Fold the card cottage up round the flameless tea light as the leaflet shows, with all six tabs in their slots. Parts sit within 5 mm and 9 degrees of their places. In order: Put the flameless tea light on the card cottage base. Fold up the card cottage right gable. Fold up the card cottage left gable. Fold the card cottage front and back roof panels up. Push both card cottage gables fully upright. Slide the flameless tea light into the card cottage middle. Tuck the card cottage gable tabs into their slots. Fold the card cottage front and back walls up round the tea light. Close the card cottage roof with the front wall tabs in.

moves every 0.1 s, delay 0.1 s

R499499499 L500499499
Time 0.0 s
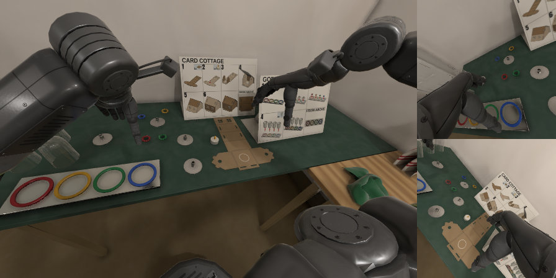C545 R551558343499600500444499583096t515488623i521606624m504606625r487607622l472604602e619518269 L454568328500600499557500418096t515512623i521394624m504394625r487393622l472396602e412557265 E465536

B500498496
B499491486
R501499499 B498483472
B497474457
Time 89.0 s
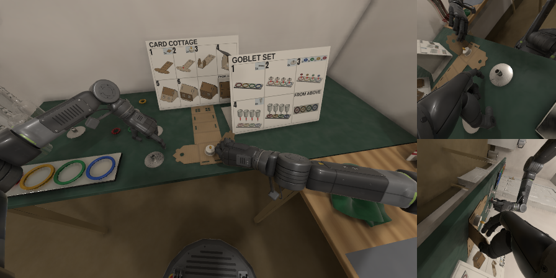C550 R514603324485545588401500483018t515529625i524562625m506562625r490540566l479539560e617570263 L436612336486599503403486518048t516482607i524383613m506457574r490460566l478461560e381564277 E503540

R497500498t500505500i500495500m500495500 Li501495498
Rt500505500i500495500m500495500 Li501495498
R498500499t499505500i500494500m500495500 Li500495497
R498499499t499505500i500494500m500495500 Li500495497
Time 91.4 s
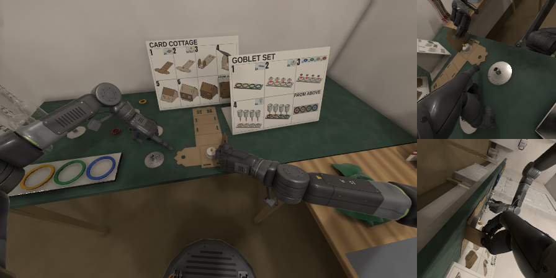C550 R512603321484531594401500483000t514540623i522553625m504551624r490542556l478542551e617578259 L436615337486599503403486518061t516482607i526356597m506457574r490460566l478461560e381565277 E503540

R501497493507500500500 L500502499i500499498
R501498494506500500500 L500502499
R501498496505500500500 L500502500
R501499497504500501500 Li500501501
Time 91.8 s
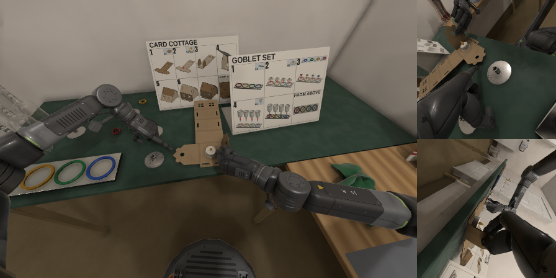C550 R512602319484524596401502483000t514540623i521553625m503551623r490542556l478542551e618581257 L435616337486599503403486518061t516482607i526356596m506457574r490460566l478461560e381565277 E503540

L500500499i500501501
hold
hold
hold
Rt502526488m501488493r500501500 L502501498500498499500i500500501
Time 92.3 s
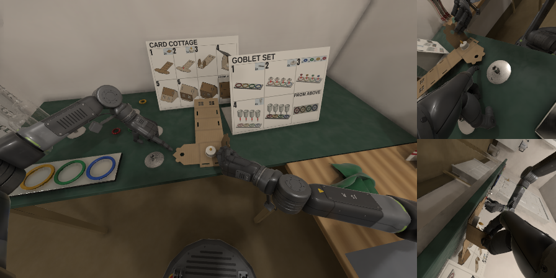C550 R513602319484522596401501483000t514540623i521553625m503551623r490542556l478542551e618582255 L435616337486599503403486518061t516482607i526357597m506457574r490460566l478461560e381565277 E503540

L505502497500496498500
L507502497i501500500
L509501499i500499498
L510500499
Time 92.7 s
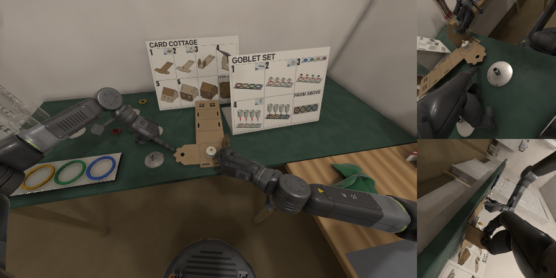C550 R513602319484522596401501483000t515539624i521552625m508550623r490543556l478542551e618582255 L437617336488599502402488514061t516482607i527357597m506457574r490460566l478461560e381566276 E503540

L510500499i499500500
R500499500499500500500 L509500498i500501501
R500500501497500499500 L508500499i500501502
R500500502495500499500i499486494 L507500499i501500501
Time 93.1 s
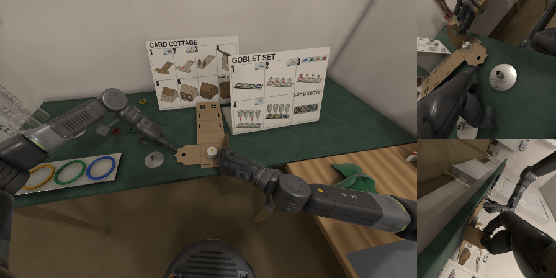C550 R513602319484523596401501483000t515539624i521552625m508551624r490543556l478542551e618582255 L441618336488599502402488514060t516482607i526357597m506457574r490460566l478461560e382567277 E503540

R500500503493500499500 L506499499
R500500504492500500500i499488495m496487492 L505499499i501499498
R500500505492500499500 L504498499
R500500504492500499500i497489496m496486491 L503498499
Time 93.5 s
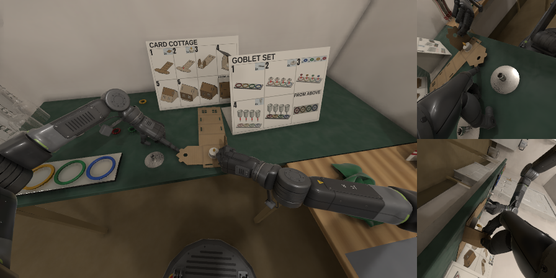C550 R513603321484532593401500483000t515539624i524551625m508551624r490543556l478542551e618578258 L443618336488599502402488514060t516482607i527358599m506457574r490460566l478461560e383567278 E503540

R500501503492500499500 L503499499i499498498
R500501503494500500500 Li498498498
R500501502496500500500 L502500499
Ri498490495m498485490 Li498498498
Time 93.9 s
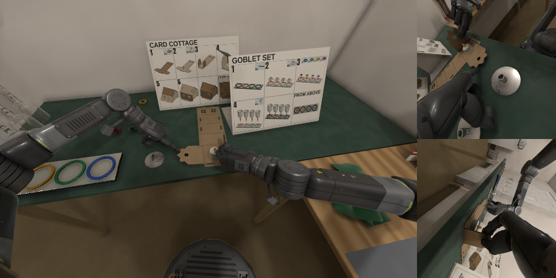C550 R512603322484540590401500483000t513539624i523550625m507552624r490543556l478542551e617573262 L443618336488599502402488514060t516482607i526358599m506457574r490460566l478461560e383567279 E503540

R501501501
hold
R501501500t504527488i497492496m499484490 Li500498498
Li501499498
R500501499t502514495i498496498m500492495 Li503499498
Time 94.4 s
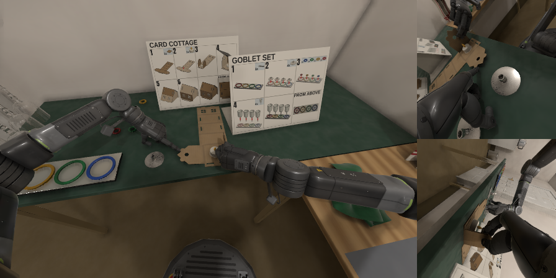C550 R512603322484541590401500483000t513539623i524550625m505552624r490543556l478542551e617573263 L443618336488599502402488514060t516482607i525358599m506457574r490460566l478461560e383567279 E503540

R499501499t500500499i501500500m499500500 Li503499498
R498502498t500499500i501501500m499501500 Li504498498
R498502498t500499500i501501500m499501500 Li503497497
R498501498t501499500i500502500m500502500 Li501498497
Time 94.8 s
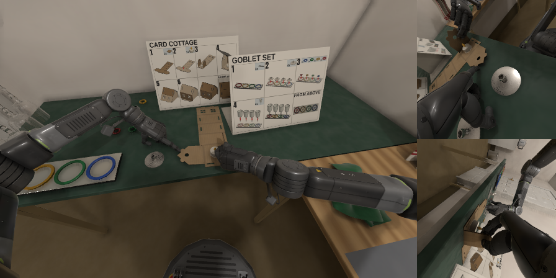C550 R512604322484541590401500483000t512537623i524551625m505554624r490543556l478542551e617573263 L444618336488599502402488514060t516482607i528358598m506457574r490460566l478461560e383567279 E503540

R497500498t501498500i500503500m500502500 Li497498498
R497500498t502492500i500511500m501509500r500498503l500499503 Li496498498
R497500498t503485500i500513500m501514501r500497504 Li496498498
R498500499t504478500i500518501m501518501r500500505l501498506 Li497498498
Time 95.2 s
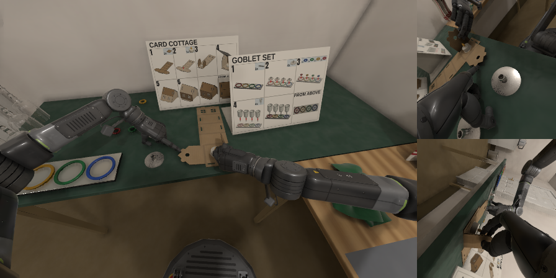C550 R511604321484541590401500483008t512533624i524555625m505557624r490542557l478542551e616574263 L444618336488599502402488514061t516482607i527355596m506457574r490460566l478461560e383567279 E503540

R498500499t504474499i499520501m500519501r500499503l500499503
R499500498t503477497i499517500m500514500l500500503 Li500499498
R498500498t500492500r500500502l500500502 Li502499498
R498500498t499503501i500504500r500500502 Li503499498
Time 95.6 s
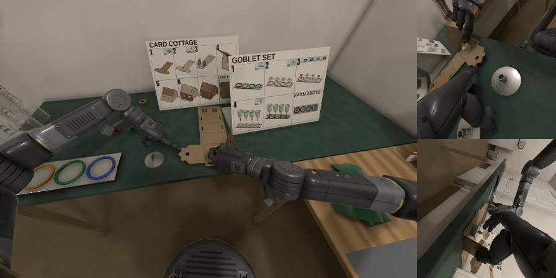C550 R510605321484541590401500483060t517505623i524579626m506580625r490540562l478540556e615575264 L444618336488599502402488514061t516482607i524355596m506457574r490460566l478461560e383567279 E503540

R497500498t500508502r500500502 Li502498498
R498501498t500508501r500500502l500500501 Li502498498
R497501498t499506500r500500502
Rr500500502 Li501499498
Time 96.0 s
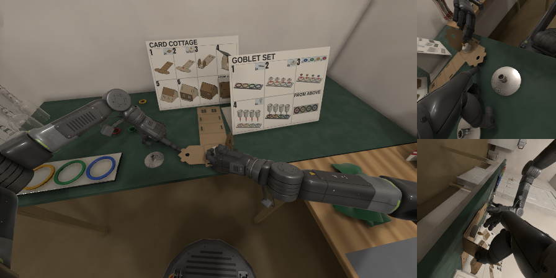C550 R509605321484541590401500483059t516509624i524583625m506583625r490541564l478540558e615576264 L443618336488599502402488514061t516482607i527355596m506457574r490460566l478461560e383567279 E503540

R498500498t499503500l501499501
R499501497499500500500 Li500498498
R499502496498500500500 Li499498498
R500505496496500499500 Li498498498
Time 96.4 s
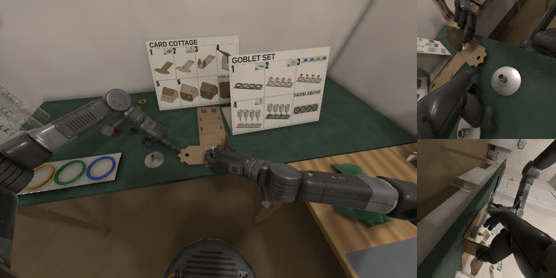C550 R508606320484541590401500483057t514511624i524583626m506583625r490540566l479539559e614577265 L443618336488599502402488514061t516482607i528357598m506457574r490460566l478461560e383567278 E503540

R501506496494500499500t501501500 Li497498498
R502507496493500499500t501500500
R503507496493500499500 Li499499498
R502507496494500499500t501500500 Li501499498
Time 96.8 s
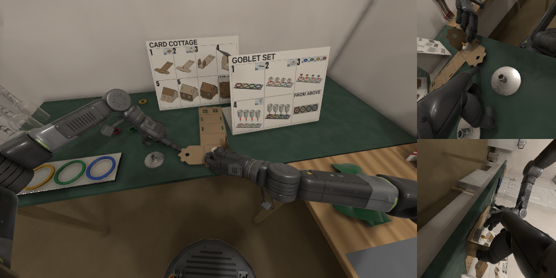C550 R508608319485548587401500483057t514511624i524583626m506583625r490540566l479539560e614575265 L443618336488599502402488514061t516482607i525355596m506457574r490460566l478461560e383567279 E503540

R502504497496500499500t501500500 Li504499498
R501503498498500500500t501500500 Li504499498
R502503498499500500500 Li504499498
R501504498t501500500
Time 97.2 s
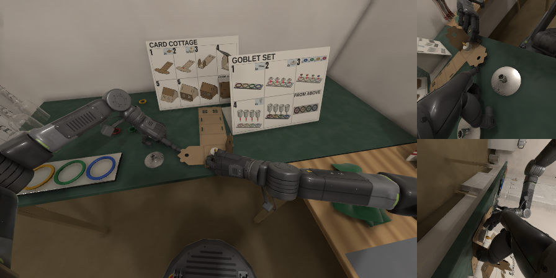C550 R509611318485553583401500483058t515510624i524583626m506583625r490540566l479539560e614574266 L444618336488599502402488514060t516482607i527357598m506457574r490460566l478461560e383567278 E503540

R501503498 Li500498498
R500503499 Li498498498
Li496498498
Rt499500500 Li496498498
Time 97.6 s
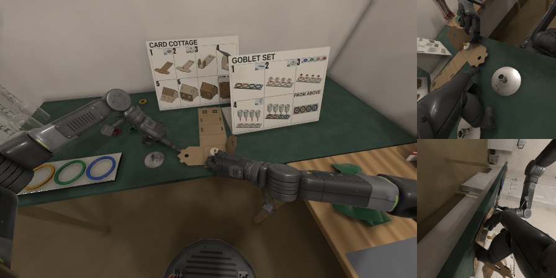C550 R509612318485553583401499483058t516510624i522582625m506583625r490540566l479539560e614575265 L443618336488599502402488514060t516482607i528357598m506457574r490460566l478461560e383567279 E503540

Ri502501500
Ri502502500
Li500498498
Ri503502500 L502499499i502499498
L503499499i504499498
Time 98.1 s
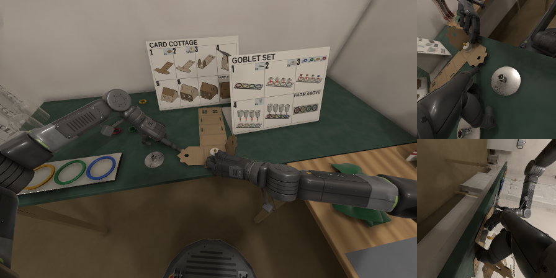C550 R509612318485553583401499483058t515509624i522582625m506583625r490540566l479539560e614575265 L443618336488599502402488514061t516482607i525357598m506457574r490460566l478461560e383567279 E503540

L504499499i504499498
Rt500501500 L503498498i504499498
Ri503503500 L503497498i503497497
L503495498i503496496
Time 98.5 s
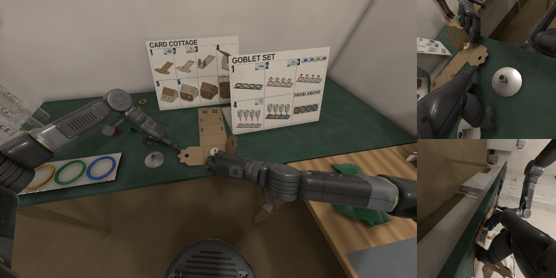C550 R509612318485553583401499483058t515509624i523582625m506583625r490540566l479539560e615575265 L444618336488599502402488514060t516482607i527359599m506457574r490460566l478461560e383567279 E503540

L503493498500500499500i502496496
Ri503504501 L503492498500501498500i500499498
L503491499500500497500i498498498
Ri504504501 L504491499499500496500i496498498
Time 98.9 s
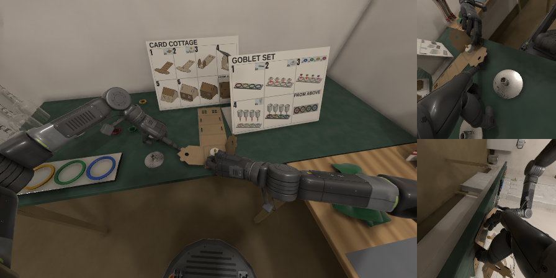C550 R509612318485553583401499483058t515509624i523582625m506583625r490540566l479539560e615575265 L445616336490600502402490514060t516482607i528358599m506457574r490460566l478461560e383567279 E503540

L506490500499500494500i496498498
L507491500499500493500i497498498
L509491500499500492500i499498498e500499500
L510490500499500492500i502499498
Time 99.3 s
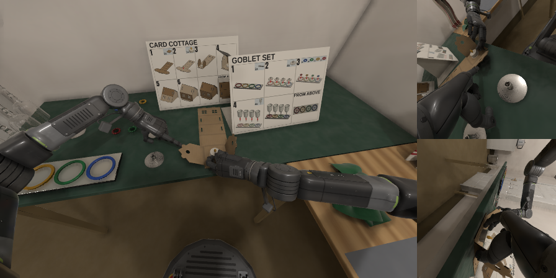C550 R509612318485553583402499483058t515509624i524582626m506583625r490540566l479539560e614575265 L448613336499600501401499514061t516482607i524356597m506457574r490460566l478461560e383567279 E503540

Ri503505500 L512491500499500492500i504499498
Rt499502500 L514492500499500492500i504499498
L514494500499500493500i504499498
Ri503505499 L513495500499500494500i503499498
